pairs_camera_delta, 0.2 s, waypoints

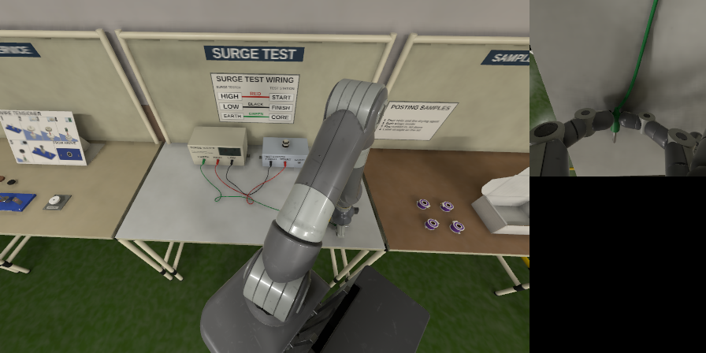R 335 225 965, 14 63 77, 10 -78 62, 6, tips 0 -18 157, 30 126 155, 0 11 160, -30 119 162. Base. Head -45 50. Camera 895, 0 -64 -77

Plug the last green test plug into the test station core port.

position x=-10 y=-33 z=-10 rotation rx=+0.0 ry=-2.5 rz=-2.9 grip=-6 thumb thumb_x=+0 thumb_y=+10 thumb_z=-5 index index_x=+0 index_y=+0 index_z=+0 middle middle_x=+0 middle_y=-18 middle_z=-10 ring ring_x=+0 ring_y=+5 ring_z=-5 | head pan=+0.1 tilt=+0.0
